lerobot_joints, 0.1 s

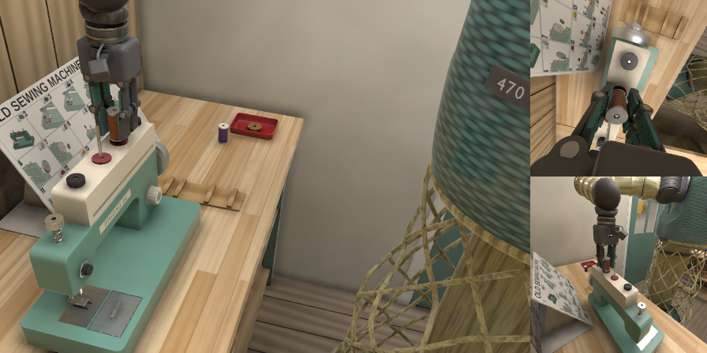R joints 121 86 43 127 81 76 -9, 511 -463 286, 0 0 -100, -77 64 0, 27. Torso joints 845. Base. Camera 634 264 694, -41 -70 -58, -89 45 9
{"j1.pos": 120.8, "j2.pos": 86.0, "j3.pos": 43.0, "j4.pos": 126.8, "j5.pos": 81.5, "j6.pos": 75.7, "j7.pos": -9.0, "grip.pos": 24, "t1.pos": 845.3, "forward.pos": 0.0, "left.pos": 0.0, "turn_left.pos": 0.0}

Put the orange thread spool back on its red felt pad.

{"j1.pos": 120.3, "j2.pos": 85.8, "j3.pos": 42.6, "j4.pos": 126.5, "j5.pos": 81.3, "j6.pos": 75.0, "j7.pos": -9.1, "grip.pos": 19, "t1.pos": 845.3, "forward.pos": 0.0, "left.pos": 0.0, "turn_left.pos": 0.0}
